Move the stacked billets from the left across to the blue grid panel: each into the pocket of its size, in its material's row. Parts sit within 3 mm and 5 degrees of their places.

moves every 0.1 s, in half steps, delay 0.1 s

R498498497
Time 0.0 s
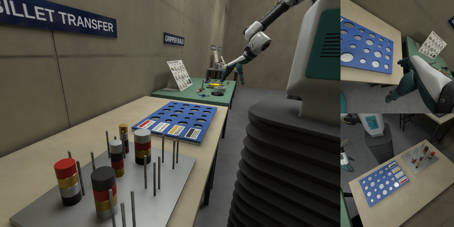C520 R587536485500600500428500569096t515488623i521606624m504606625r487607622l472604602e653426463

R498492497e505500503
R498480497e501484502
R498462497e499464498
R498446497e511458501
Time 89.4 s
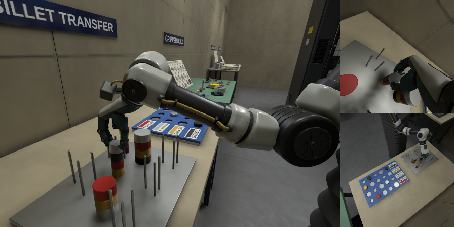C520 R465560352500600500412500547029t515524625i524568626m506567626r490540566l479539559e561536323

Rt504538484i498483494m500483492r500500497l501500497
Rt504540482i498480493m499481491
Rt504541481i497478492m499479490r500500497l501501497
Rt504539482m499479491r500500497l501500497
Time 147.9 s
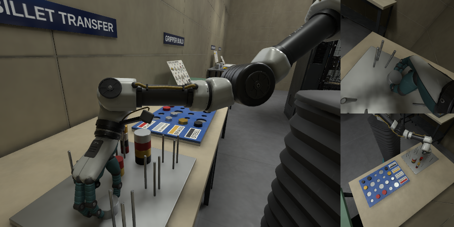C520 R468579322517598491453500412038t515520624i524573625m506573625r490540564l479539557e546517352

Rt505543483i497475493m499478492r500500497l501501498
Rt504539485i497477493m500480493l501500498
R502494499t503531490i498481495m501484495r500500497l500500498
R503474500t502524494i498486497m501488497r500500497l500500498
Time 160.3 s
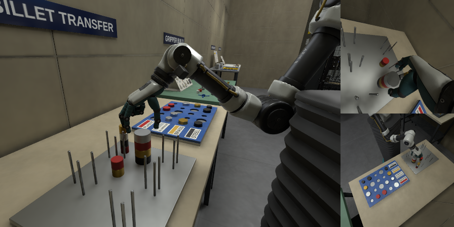C520 R481554369500600500404500471068t515505624i524588626m506588625r490541566l478539560e573541366

hold
hold
R502512499t500506500i499496500m500494500
R503524500t500512500i499490500m500488500
R503526500t500512500i500490500m500488500
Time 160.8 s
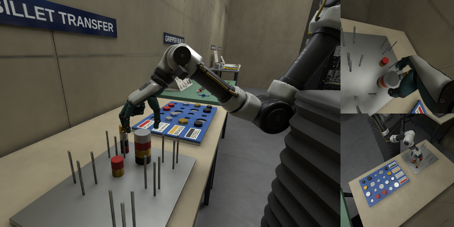C520 R481556369500600500404500471063t515508624i524587626m506586626r490541566l478539560e574541367

R502518499t500511500i500489500m500489500
Rt500503500i500495500m501500500
R503502498t500506499i500497499m500496499
Rt502524495i499489498m500489496r500500498l501500498
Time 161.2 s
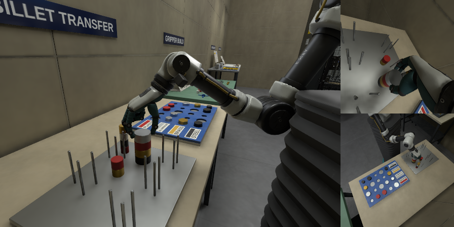C520 R481559370500600500404500471047t515515625i524578626m506577626r490541566l478539560e575542367

Rt504540487i498480495m499480493r500500497
Rt505544484i498477495m500477492l501500497
Rt505545483i497475494m500476492r500500497
Rt505544483r500500497l501500497
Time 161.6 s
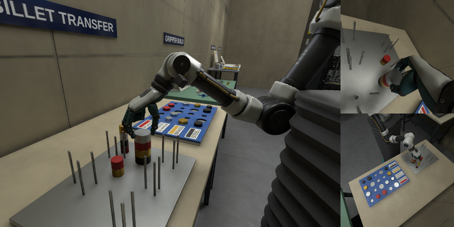C520 R481560370500600500404500471043t515518624i525577625m506576625r490540563l479539557e575542367

R502496499t505541486i497477495m499478493
R504480505500502500500t504536489i498480496m499481494r500500497l500500498
R507466518500506500500t503530492i498483497m500483496l500500498
R514460550500518500500t502525494i498487498m500487497r500501497l500500498
